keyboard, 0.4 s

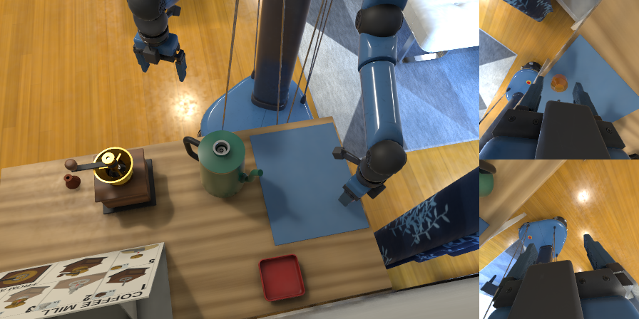R -183 770 613, 0 100 0, -96 0 28, 94. L 325 898 318, 0 100 0, -76 0 -64, 60. Base. Camera 1739, 2 91 42, 100 -2 0

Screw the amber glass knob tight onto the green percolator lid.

L> f9 s2 x40
